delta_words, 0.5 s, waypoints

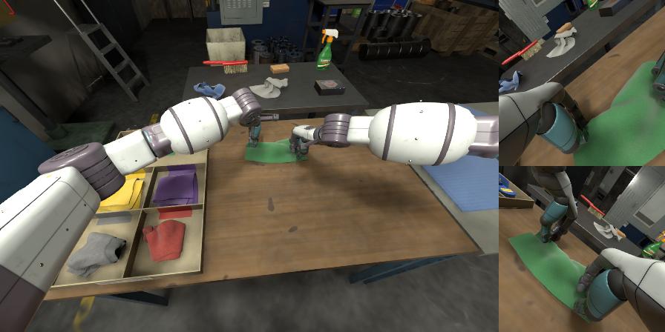R 198 564 540, -1 100 7, -27 -7 96, 14, tips 21 41 153, 30 75 154, 6 75 155. L 20 572 607, 1 99 -14, -8 -13 -99, 0, tips 23 -48 151, 29 -70 154, 6 -68 153. Base. Head -6 50. Camera 1409, 0 77 64, 100 0 0

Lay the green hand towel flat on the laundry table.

R right 1 down 19 near 1 tipaway 1 open 19t500489500i500510500m500511500 L down 1 close 1t501478491i500517493m501506497 B500500500
